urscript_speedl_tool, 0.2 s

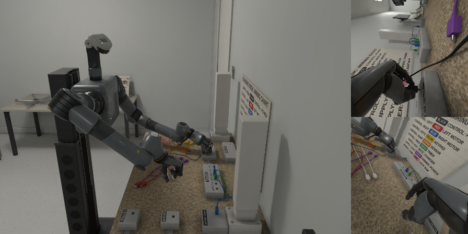R -20 663 1066, -2 100 6, 87 -2 49, 15, tips 17 25 124, 25 68 125, 6 43 75, -13 40 66. L 201 742 1512, 81 57 -11, -16 40 90, 2, tips 15 -32 124, 24 -57 125, 6 -45 64, -14 -43 56. Base. Camera 808, 0 34 94, 100 0 0

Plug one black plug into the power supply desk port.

speedl(in_tool([0.000, 0.000, 0.000, 0.00, 0.00, 0.00]), a=5) # right
rq_move(217) # right
set_thumb([0.000, 0.000, 0.000]) # right
set_index([0.000, 0.000, 0.000]) # right
set_middle([0.000, 0.000, 0.000]) # right
set_ring([0.000, 0.000, 0.000]) # right
speedl(in_tool([0.009, 0.010, 0.009, 0.05, -0.02, -0.04]), a=5) # left
rq_move(255) # left
set_thumb([0.004, -0.060, -0.028]) # left
set_index([-0.005, 0.061, -0.035]) # left
set_middle([0.000, 0.000, 0.005]) # left
set_ring([0.000, 0.000, 0.005]) # left
set_base([0.000, 0.000, 0.00])
